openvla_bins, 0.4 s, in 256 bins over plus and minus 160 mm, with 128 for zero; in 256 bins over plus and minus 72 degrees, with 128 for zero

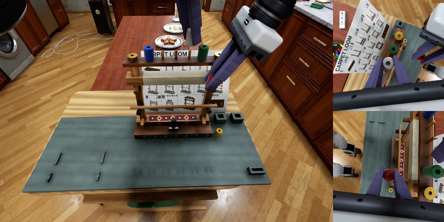R 118 -78 415, -39 58 71, 5 -76 65, 27. L 70 -202 421, 26 51 82, 52 64 -56, 28. Base. Head 0 49. Camera 613, 0 -66 -75

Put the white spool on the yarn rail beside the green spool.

128 128 128 128 128 128 33 128 135 138 128 128 127 34 128 128 128 128 128
